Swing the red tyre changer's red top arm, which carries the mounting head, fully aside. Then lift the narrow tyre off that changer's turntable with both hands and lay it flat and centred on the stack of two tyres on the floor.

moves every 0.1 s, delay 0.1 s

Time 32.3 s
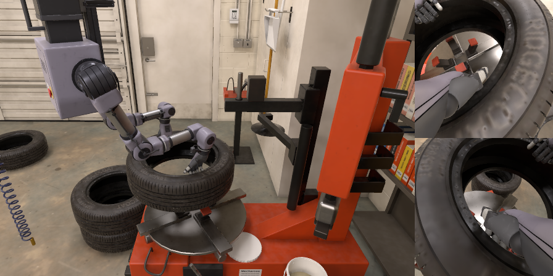C527 R488702536519586453440548564000t554600577i524574602m505569602r487568600l467570587e429642503 L421701625459586530454451574000t560401578i523429600m505433599r487436597l467430590e380642573

B503560577
B503562580
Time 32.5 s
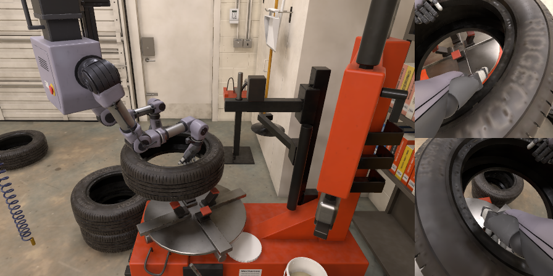C527 R479702558524586456434548557000t554600577i524574602m505569602r487568600l467570587e424642519 L403702640456586526446451569000t560401578i523429600m505433599r487436597l467430590e368642584

B502564582
B502566585
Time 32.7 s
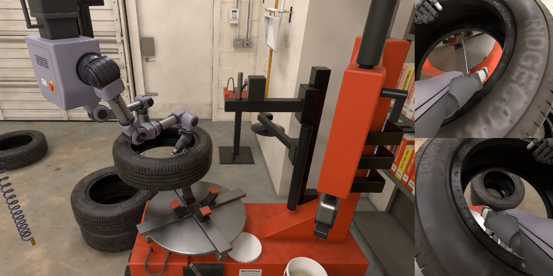C527 R465702582529586459427548549000t554600577i524574602m505569603r487568600l467570587e416642536 L381701654453586521438451562000t560401578i523429600m505433599r487436597l467430590e353642594

B502565584
B503563582
